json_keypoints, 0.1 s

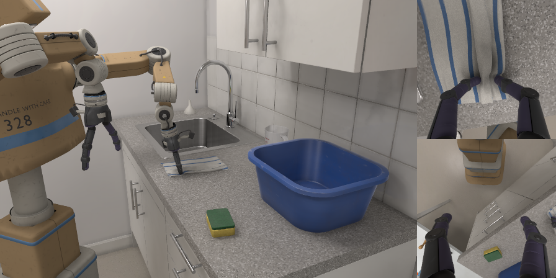R 281 38 197, 0 0 -100, 0 100 0, 126, tips 0 -74 146, 0 74 147. L 352 383 16, 14 15 -98, 54 -84 -5, 24, tips 0 22 144, 0 -18 145. Camera 892 -703 567, -34 88 -34, 93 36 -1
{"right": {"points": [281.5, 38.3, 317.4, 281.5, -34.9, 197.4, 281.3, 111.2, 197.3], "thumb": [0.0, -74.4, 146.1], "index": [0.0, 73.6, 146.7]}, "left": {"points": [335.1, 364.7, 133.7, 363.5, 364.1, 15.1, 339.6, 401.1, 17.4], "thumb": [0.0, 22.3, 144.2], "index": [0.0, -18.3, 145.3]}}

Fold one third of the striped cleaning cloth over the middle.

{"right": {"points": [281.3, 38.4, 317.3, 281.3, -34.8, 197.4, 281.1, 111.3, 197.2]}, "left": {"points": [334.3, 364.5, 132.1, 367.4, 356.5, 12.9, 333.6, 408.6, 16.3], "thumb": [0.0, 32.3, 147.2], "index": [0.0, -27.2, 146.7]}}
